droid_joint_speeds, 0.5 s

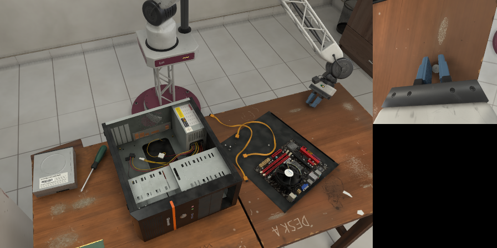R joints -34 37 19 71 -42 70 -55, 922 463 21, 22 -60 -77, -94 -34 0, 18. Camera 1664 -393 1034, -61 21 -76, 32 95 0

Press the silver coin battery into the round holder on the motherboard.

[0.00, -0.02, -0.02, 0.00, 0.01, 0.03, -0.03, 1.00]
